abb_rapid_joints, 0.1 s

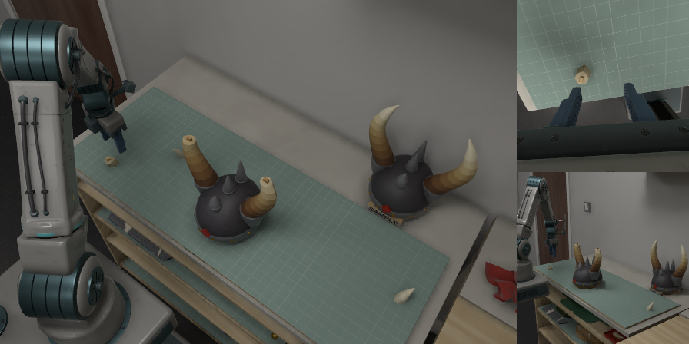R joints -33 32 11 111 -10 38 56, 412 316 136, 1 0 -100, -10 -100 0, 56. Torso joints 559. Base. Camera 9 -441 1042, 49 34 -80, 59 -80 2
MoveAbsJ [-33.2,31.7,11.2,111.3,-10.3,37.8,56.5], vmax, fine, tool0;
g_MoveTo 55.8;
Set_torso [558.7];
Set_base [0.0,0.0,0.0];

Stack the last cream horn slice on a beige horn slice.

MoveAbsJ [-38.8,37.0,7.8,108.6,-8.5,34.3,67.8], vmax, fine, tool0;
